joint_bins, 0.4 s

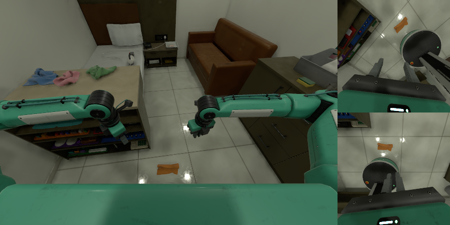R joints 82 44 -96 130 78 -84 69, 413 -144 859, 0 0 -100, 30 -95 0, 12. L joints 83 58 -89 139 85 -90 33, 377 216 910, -1 0 -100, -74 -67 1, 60. Torso joints 590. Base. Head 0 50. Camera 132 0 1376, 64 0 -77, 0 -100 0

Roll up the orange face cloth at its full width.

130 129 129 129 131 127 128 27 131 128 128 128 131 127 128 139 101 128 128 128 128 128
